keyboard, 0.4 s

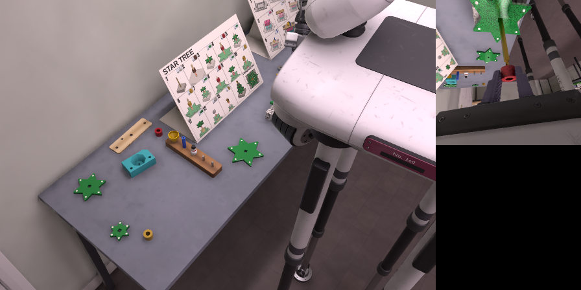R 259 927 1108, -16 79 -60, 96 0 -27, 25. Base. Camera 1948, -1 77 64, 100 1 0

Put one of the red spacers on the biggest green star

> f21 x25
